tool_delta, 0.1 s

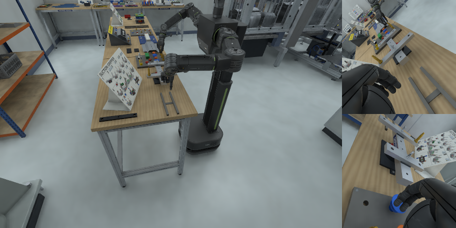R -76 599 1567, -1 100 0, -29 -1 -96, 41, tips 12 13 104, 20 66 105, 5 66 105, -8 33 55, -18 32 50. L 1 503 806, 0 100 0, 23 0 -97, 64, tips 12 -1 105, 17 -77 105, 4 -77 105, -11 -78 102, -23 -79 90. Base. Camera 1595, 1 67 74, 100 -2 0

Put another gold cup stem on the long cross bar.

R503487513501500500501t500500500m500500500r500500500l500500500 L500500500t500500500i500500500m500500500r500500500l500501501 B500500500
